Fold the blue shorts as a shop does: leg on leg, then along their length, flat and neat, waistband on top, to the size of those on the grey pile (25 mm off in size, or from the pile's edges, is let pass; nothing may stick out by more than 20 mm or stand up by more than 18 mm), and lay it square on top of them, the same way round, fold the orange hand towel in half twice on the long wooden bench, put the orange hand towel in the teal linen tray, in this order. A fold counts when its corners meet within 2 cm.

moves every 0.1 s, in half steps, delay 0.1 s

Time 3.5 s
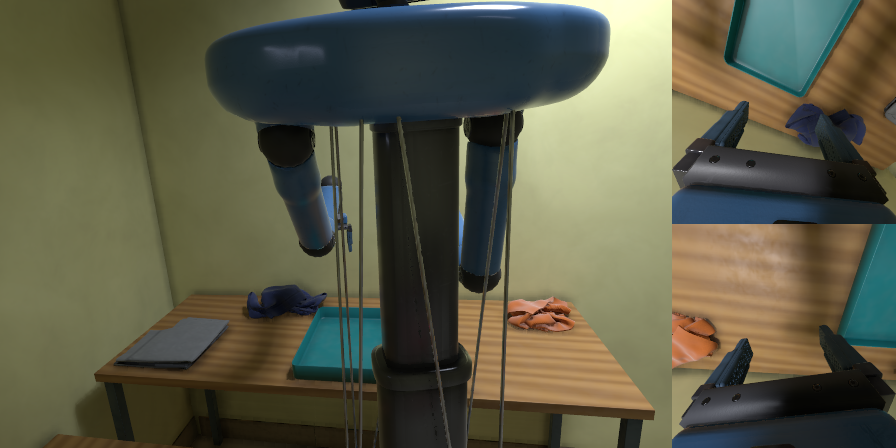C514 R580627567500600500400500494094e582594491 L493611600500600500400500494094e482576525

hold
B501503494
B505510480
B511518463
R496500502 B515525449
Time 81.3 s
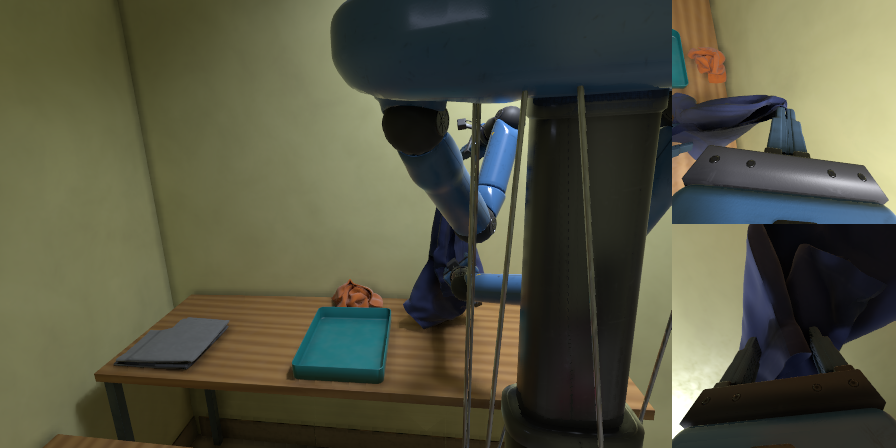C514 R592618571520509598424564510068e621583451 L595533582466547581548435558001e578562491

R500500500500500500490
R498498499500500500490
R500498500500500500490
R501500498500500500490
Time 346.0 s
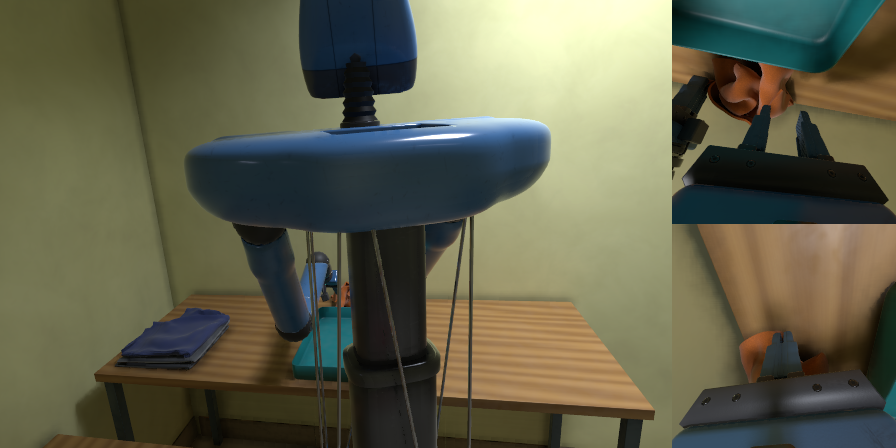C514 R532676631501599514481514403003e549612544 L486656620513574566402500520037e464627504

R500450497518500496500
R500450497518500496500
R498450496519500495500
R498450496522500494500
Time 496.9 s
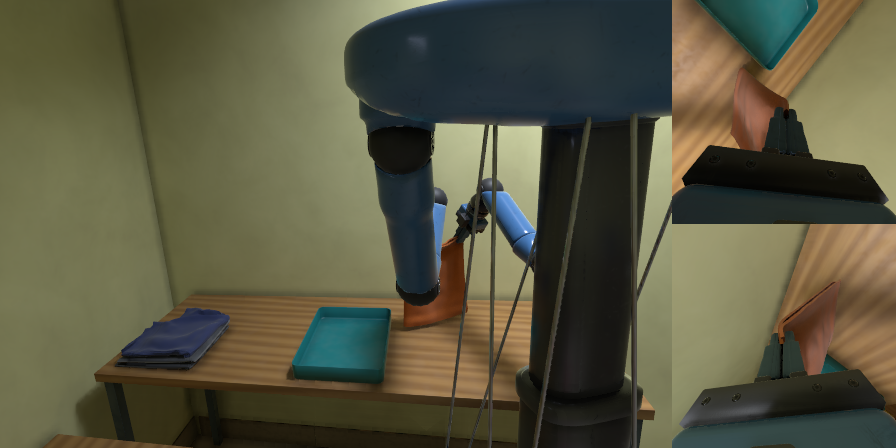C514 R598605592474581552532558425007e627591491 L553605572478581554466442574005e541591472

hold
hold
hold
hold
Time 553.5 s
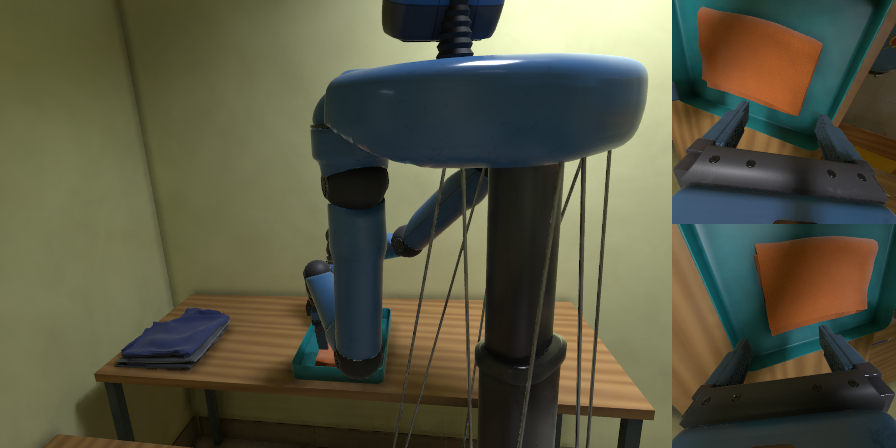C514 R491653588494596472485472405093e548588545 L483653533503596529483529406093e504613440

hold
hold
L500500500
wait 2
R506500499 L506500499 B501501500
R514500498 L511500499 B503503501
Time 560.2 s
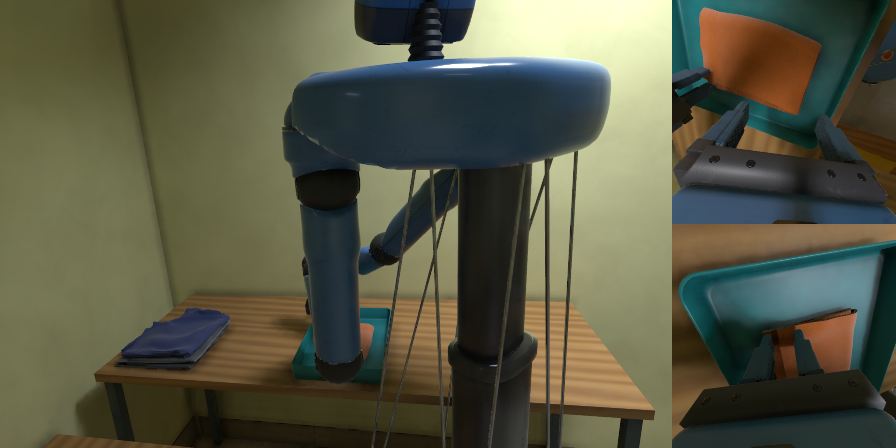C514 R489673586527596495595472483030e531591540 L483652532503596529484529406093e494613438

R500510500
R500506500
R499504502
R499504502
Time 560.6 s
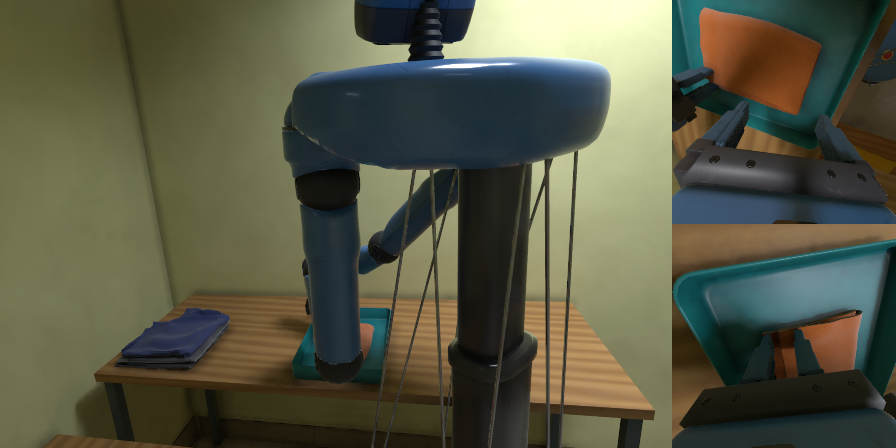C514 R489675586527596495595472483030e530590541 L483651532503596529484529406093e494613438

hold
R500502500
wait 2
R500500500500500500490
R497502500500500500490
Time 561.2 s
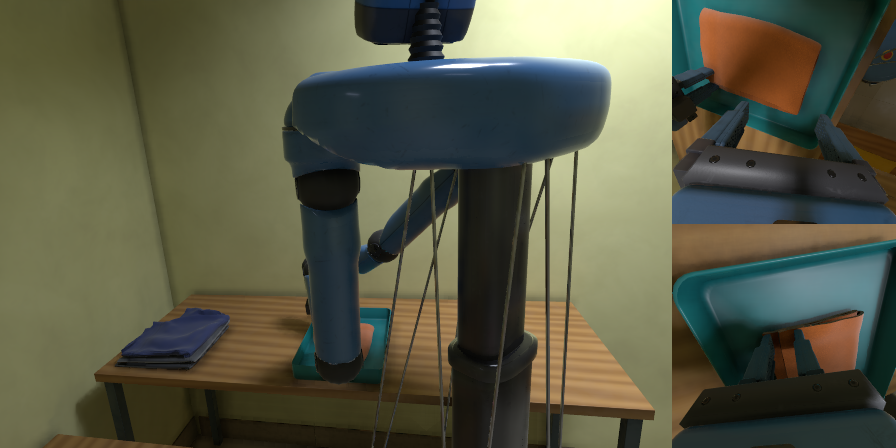C514 R489675586527596495595472483030e530589541 L483651532503596529484529406093e494613438

R494504501500500497490
R494504501
hold
hold
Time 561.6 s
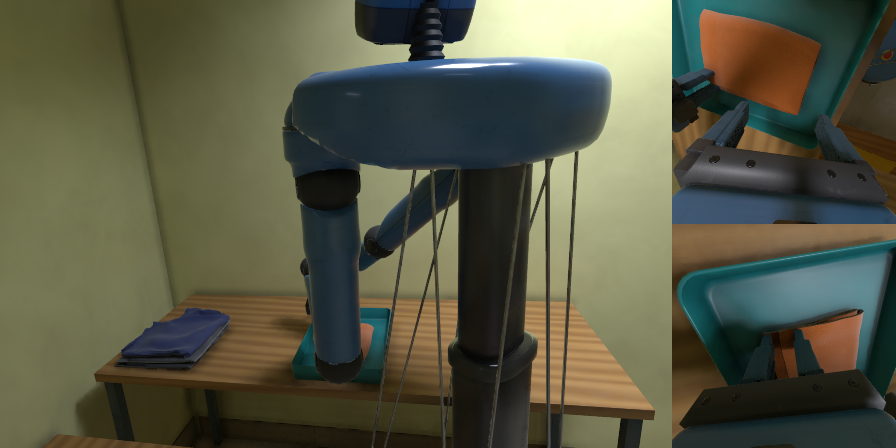C514 R488676586529596495594471483029e527586543 L483651532503596529484529406093e494613438

hold
hold
hold
hold
hold
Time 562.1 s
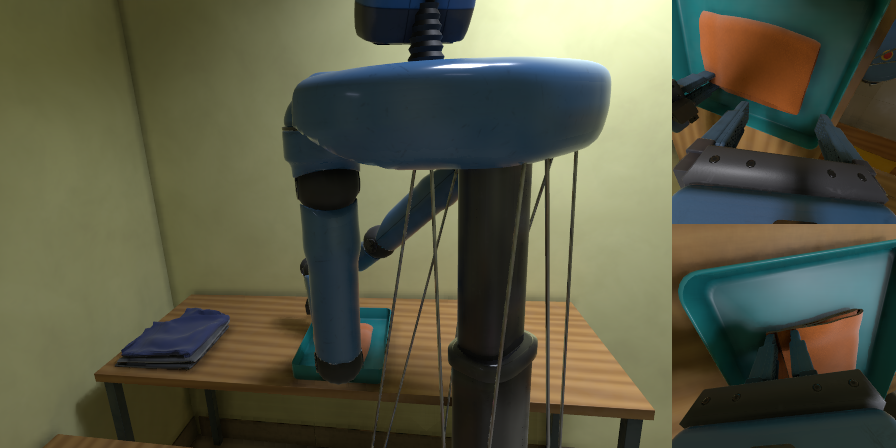C514 R488676586528596495594471483020e527586543 L483651532503596529484529406093e494613438

hold
R500498500500500500504
R500496500
R503490500
R503482500
R501480498500500500496
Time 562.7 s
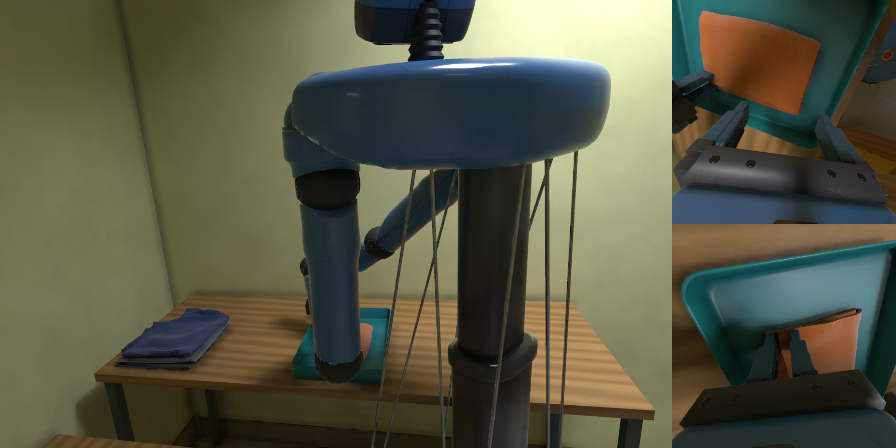C514 R488674586528596495594471483024e528587542 L483652532503596529484529406093e494613438

R500480500
R500486500498500499497
R500490500500500500507
hold
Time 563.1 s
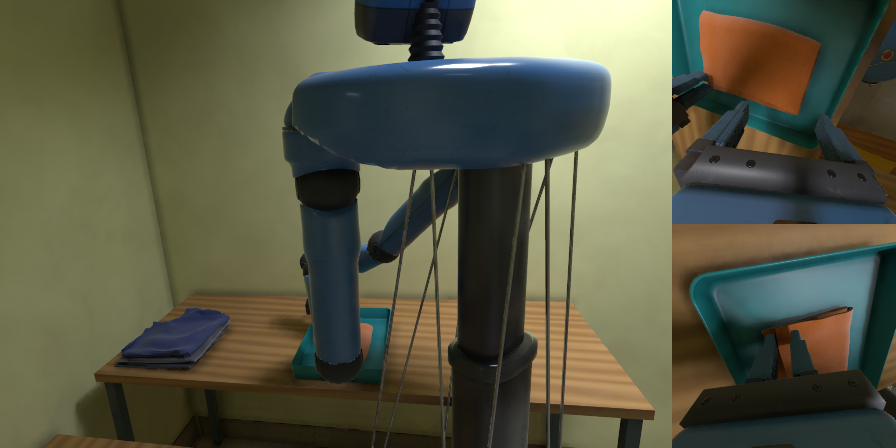C514 R488671586529596495594471483020e530589541 L483651532503596529484529406093e494613438

R500500500
hold
hold
hold
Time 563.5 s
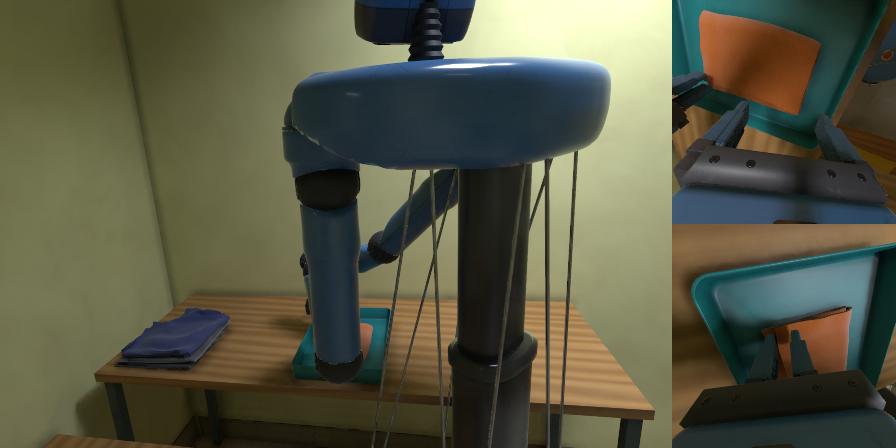C514 R488670586528596495594471483021e530590541 L483652532503596529484529406093e494613438

hold
R500500500500500500506
R498504499
R497508498
R497510498
R497510498
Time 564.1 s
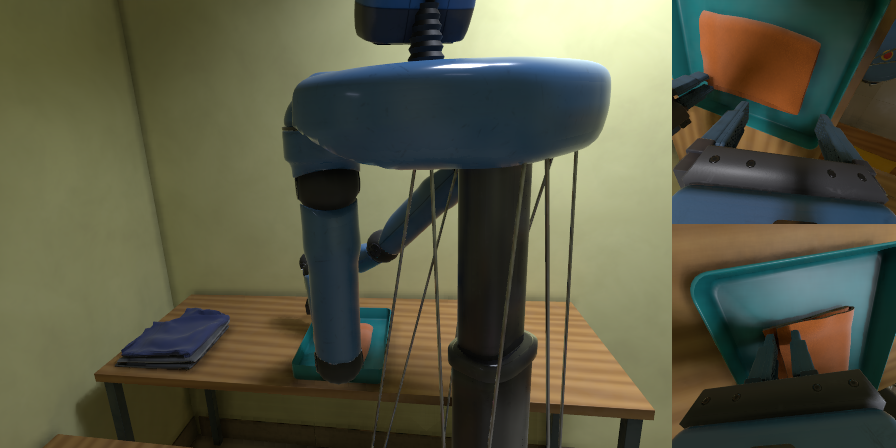C514 R487671586528596495594471483021e529589541 L483652532503596529484529406093e494613438

R498510496
R500510497
R500510497
R500508500
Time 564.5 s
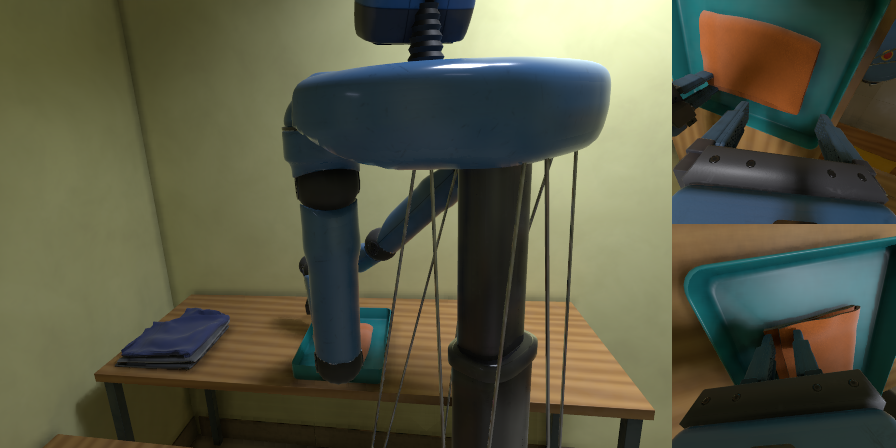C514 R487674585528596495594471483027e528587542 L483652532503596529484529406093e494613438

R500506500
R499504502
R500504500
hold
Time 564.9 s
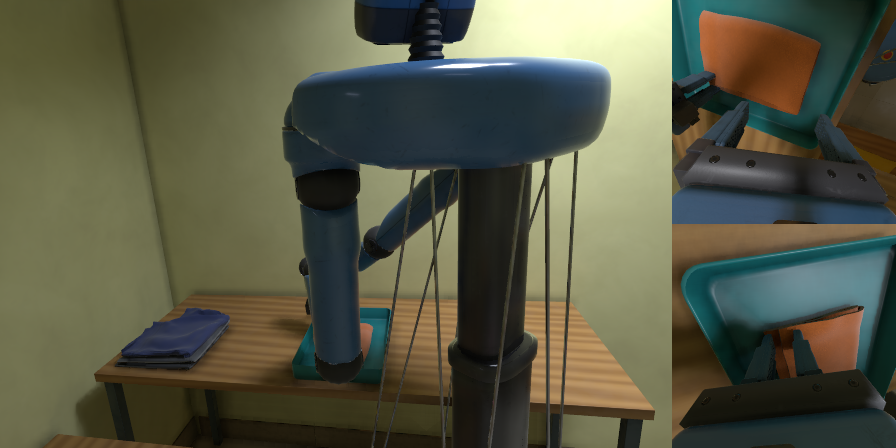C514 R487675585528596495594471483027e527586542 L483651532503596529484529406093e494613438

R500502500
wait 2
R500500500500500500490
R497502500500500497490
R494504501500500497490
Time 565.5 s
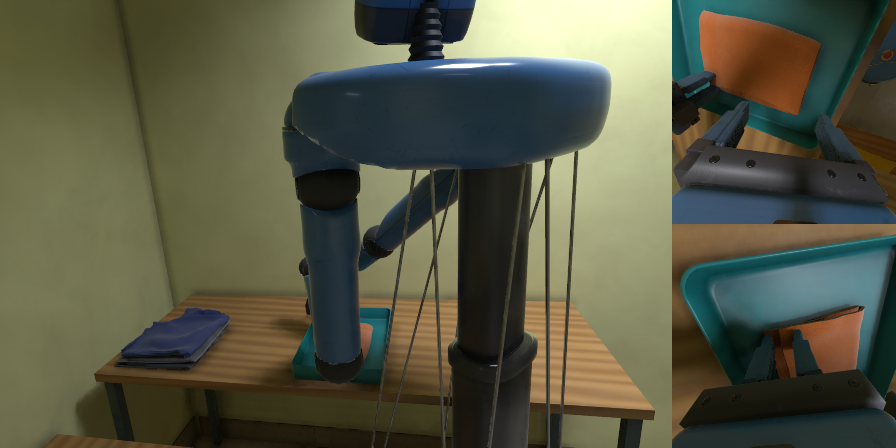C514 R487675585528596495594471483027e527586543 L483651532503596529484529406093e494613438

R494504501
hold
hold
hold
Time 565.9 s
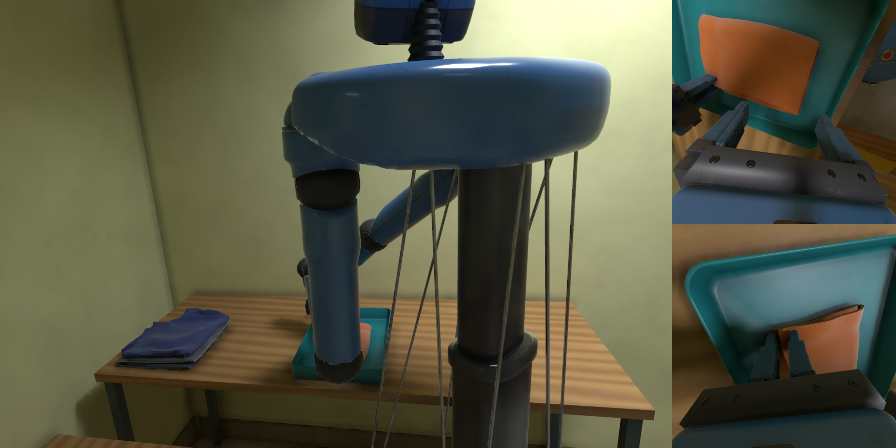C514 R486676585530595495594470483018e523581545 L483652532503596529484529406093e494613438

hold
R500498500
R500496500500500500504
R501490498
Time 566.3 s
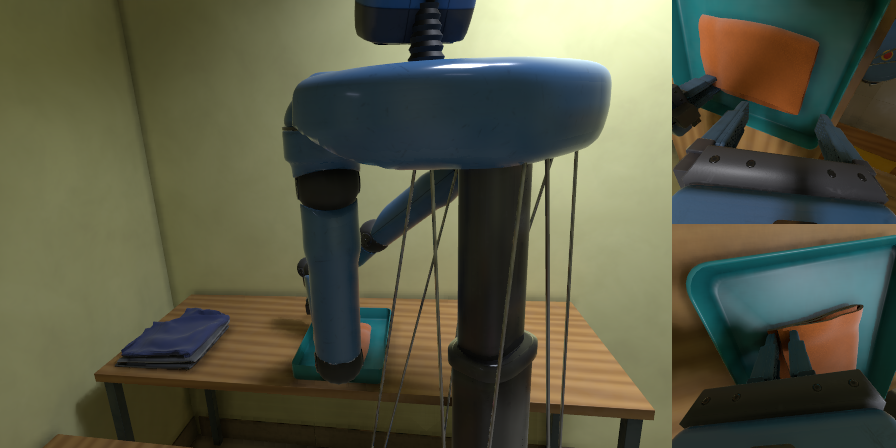C514 R486675585530595495594470483018e523582545 L483652532503596529484529406093e494613438

R501484498
R501480498
R501478498500500500495
R500482500500500500497
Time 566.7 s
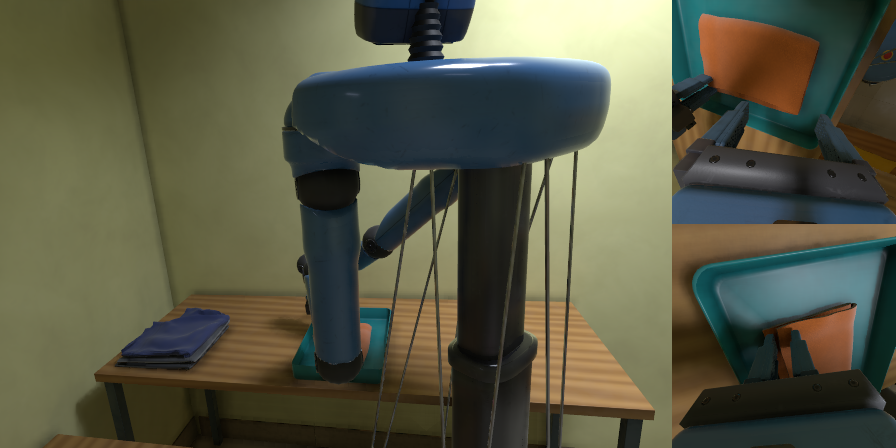C514 R486672585530595495594470483022e526586542 L483652532503596529484529406093e494613438

R501490498
R500496500
hold
hold
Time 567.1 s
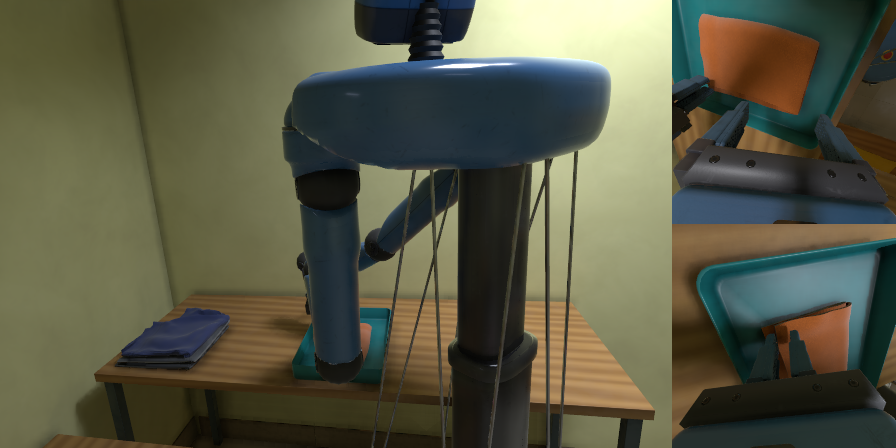C514 R486670585530595495594470483019e528588541 L483651532503596529484529406093e494613438

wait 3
R500492500500504503540 L500498500
R500480500501506506540 L501496498
R503464500503510510540 L500492497
R505448497505514514540 L498490493
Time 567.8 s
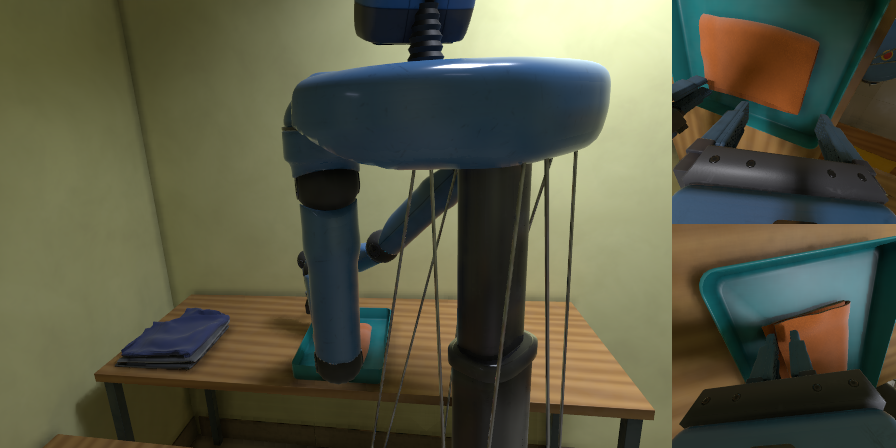C514 R486668585527596494594472481019e530589540 L483651532503596529484529406093e494613438

R508440496505518519540 L496490492
R512442497506520522540 L497490490
R518460496505522519539 L496490489499500502500
R522478494505526514500 L494492488498500503500
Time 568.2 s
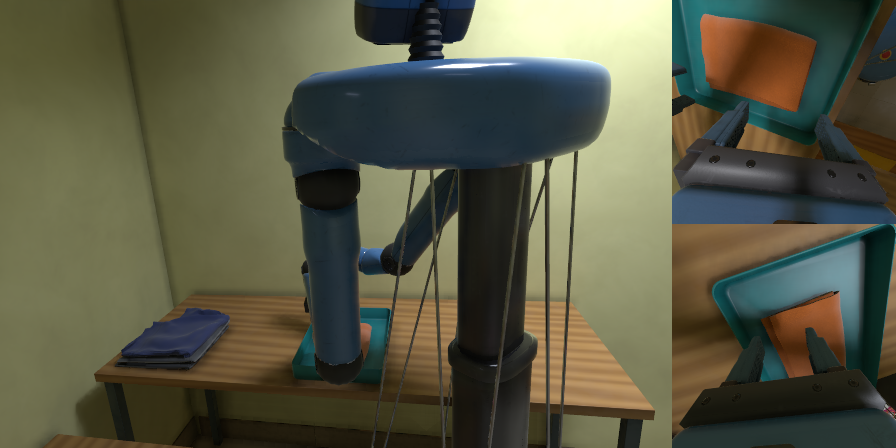C514 R487657585515599496594484470059e540598535 L482649531503596529484529406093e494613437

R525486494503530510500 L493496487493500505500
R529490492501530508500 L492498484493500505500
R533492490502530507500 L494496482495500506500
R537494488502530507500 L490496480492500507500
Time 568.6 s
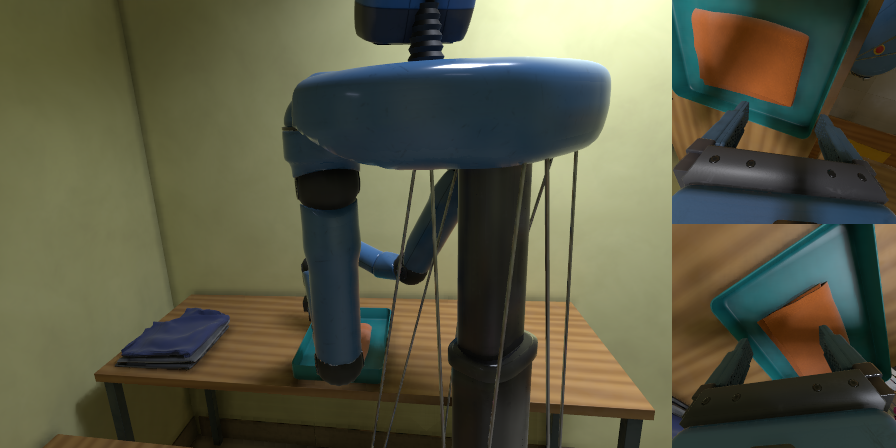C514 R493652584503600497586496448093e548604530 L481648527501597526483526405093e494613437

R540492488502530507500 L490498480492500507500
R543492488502530507500 L490498480493500505500
R545494487502530507500 L492496478493500505500
R550496485502532507500 L490496477494500508500
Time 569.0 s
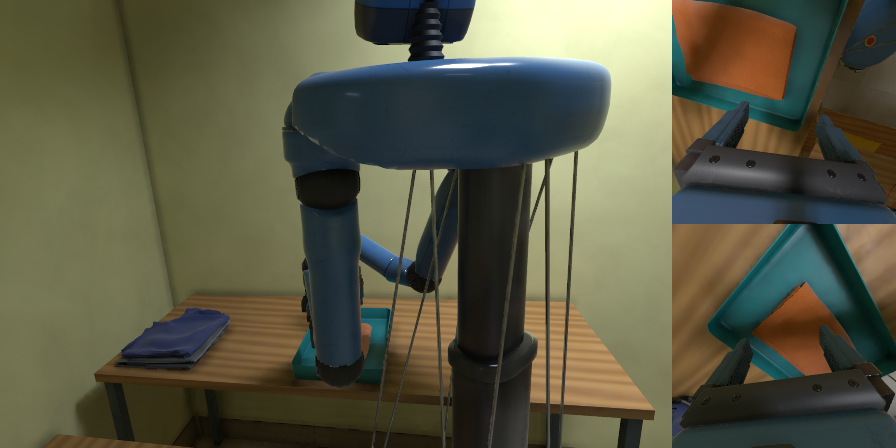C514 R500650582498600499573501432093e556608524 L479647524496598521482520404093e494613435

R552496485502532507500 L489496476494500508500
R555496482501530506500 L490496474493500505500
R559496480501530506500 L488498473493500505500
R564496479502530507500 L487500472492500507500
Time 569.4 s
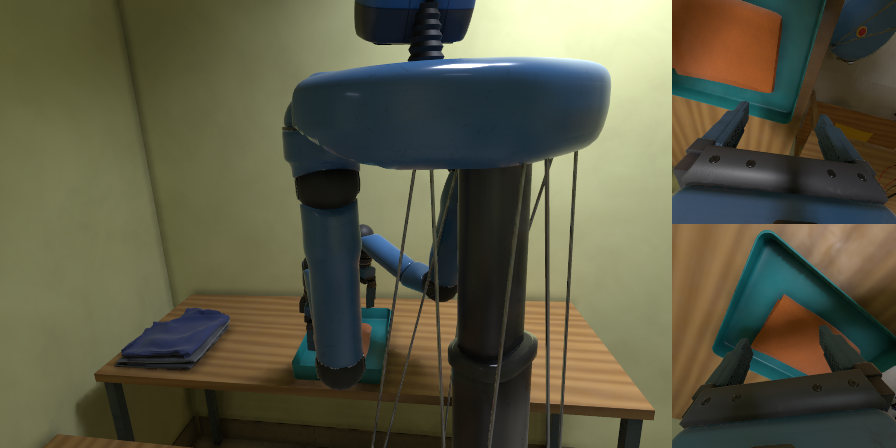C514 R513649578492600502552506415093e566612516 L476646518491598516481514403093e494614433

R567496479502530507500 L485498470492500507500
R571498477502530507500 L485496470494500508500
R573498478502530507500 L486498469494500508500
R573498478502530507500 L488500467493500505500
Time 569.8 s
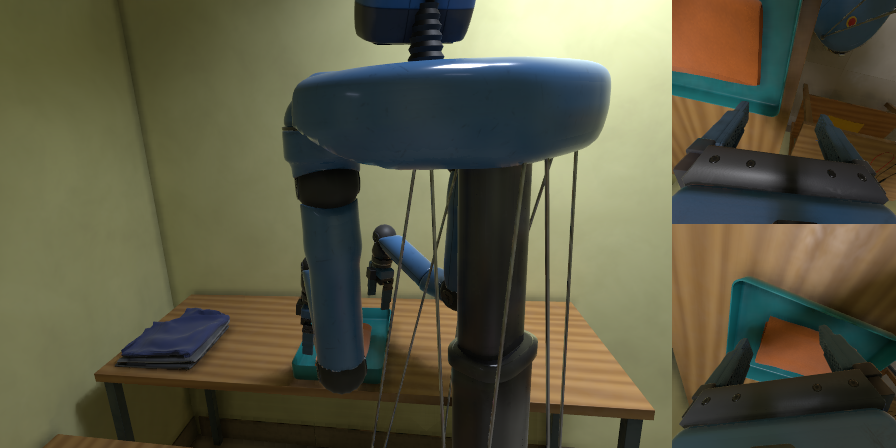C514 R526648574487599505533509406093e576613504 L474646512487598512481509402093e495613430

R575500475503530505500 L485498468493500505500
R577500476502528504500 L485498468493500505500
R573500478502526504500 L486498469495500506500
R562500480502522504500 L488498473495500506500
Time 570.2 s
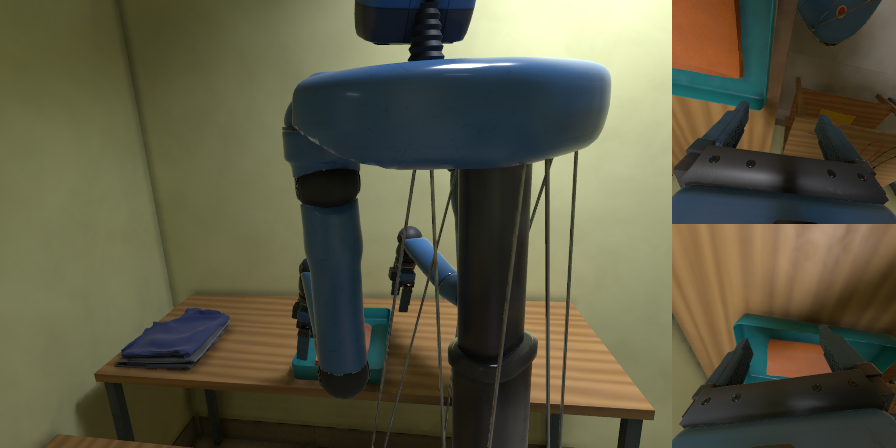C514 R545648568484598511508513401093e582613490 L470646504482598507480503402093e496613426

R542500485500514503500 L492500481
R526500493500508500500 L495500491
L495500496499500502500
L498500499
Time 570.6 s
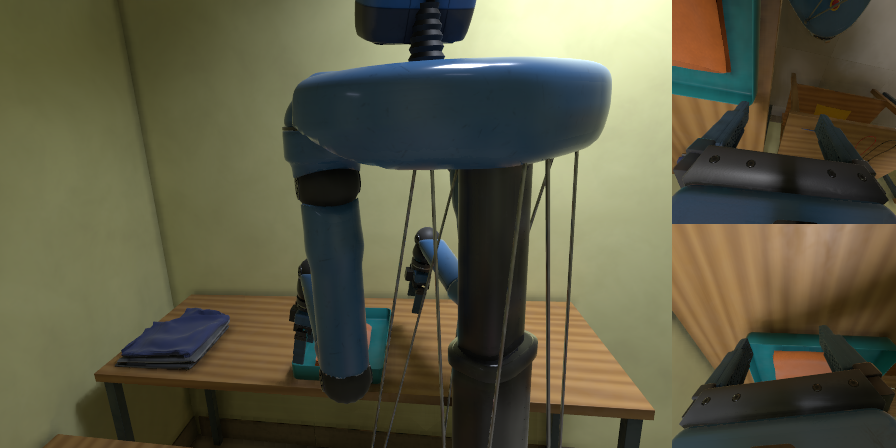C514 R554648565482597514496513401093e582611481 L468646500480598505480501402093e497613423

R500500500500500500500
hold
hold
R500500500
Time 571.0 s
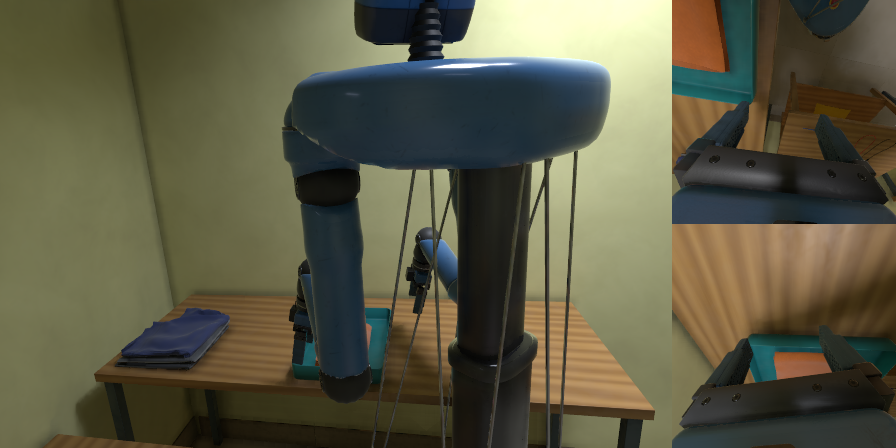C514 R555648565483598514495513401093e582611481 L468646500479598504480500402093e497613423

hold
hold
hold
hold
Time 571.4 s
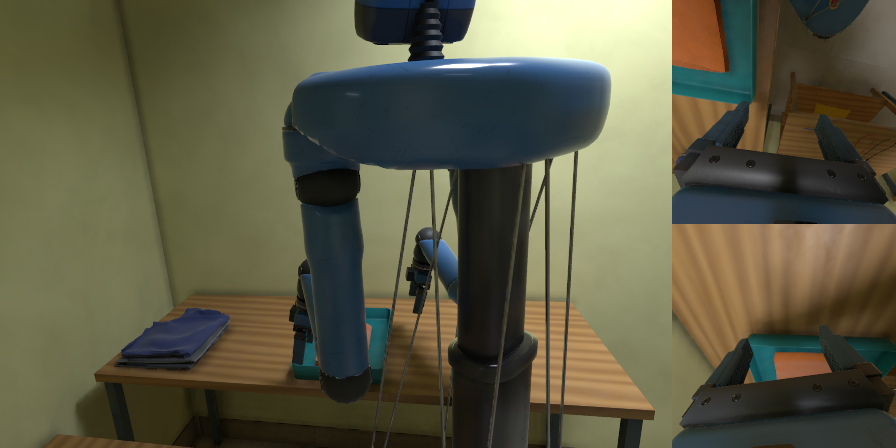C514 R555648565483598514495513401093e582611481 L468646500479598504480500402093e497613423

hold
hold
hold
hold
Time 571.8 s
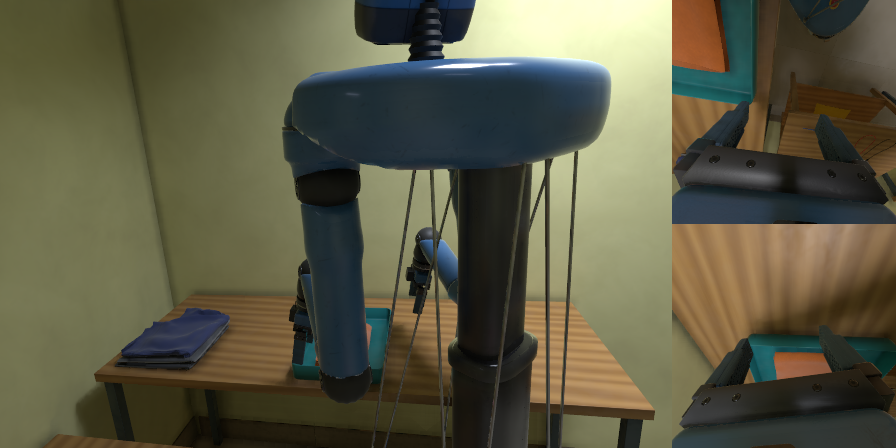C514 R555648565483598514495513401093e582611481 L468646500479598504480500402093e497613423

done
